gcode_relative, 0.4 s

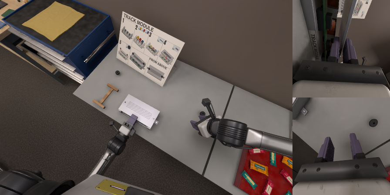R 361 -202 164, 28 25 -93, 68 -73 1, 40. L 324 112 55, 96 -28 0, 0 0 100, 13. Base. Head 14 69. Camera 214 14 711, 35 9 -93, 25 -97 0

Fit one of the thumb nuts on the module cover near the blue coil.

T1 G91 G1 X27.7 Y-22.8 Z-16.4 A-2.8 B3.1 C11.7 S49.6
T2 G91 G1 X-33.4 Y9.8 Z12.2
